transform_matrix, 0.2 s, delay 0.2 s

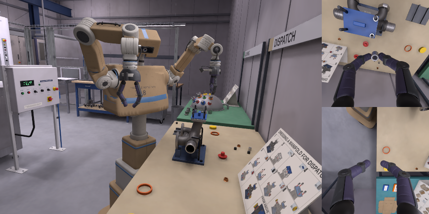R 376 -319 352, 0 0 -100, 86 51 0, 24, tips 0 -20 145, 0 20 146. L 426 219 375, 0 0 -100, -74 67 0, 14, tips 0 15 146, 0 -16 147. Base. Camera 1060 -764 523, -72 66 -22, 67 74 4
right matrix: -0.506 0.863 0.000 0.376 0.863 0.506 0.002 -0.319 0.001 0.001 -1.000 0.352; gripper: 0.024; thumb: 0.000 -0.020 0.145; index: 0.000 0.020 0.146
left matrix: -0.673 -0.740 -0.001 0.426 -0.740 0.673 0.001 0.219 -0.001 0.001 -1.000 0.375; gripper: 0.014; thumb: 0.000 0.015 0.146; index: 0.000 -0.016 0.147
base: 0.000 0.000 0.000

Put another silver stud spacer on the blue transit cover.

right matrix: -0.506 0.863 0.001 0.376 0.863 0.506 0.003 -0.319 0.002 0.002 -1.000 0.352
left matrix: -0.673 -0.740 -0.001 0.426 -0.740 0.673 0.002 0.219 -0.001 0.002 -1.000 0.375; gripper: 0.000; thumb: 0.000 0.009 0.144; index: 0.000 -0.007 0.144
base: 0.001 0.000 -0.149
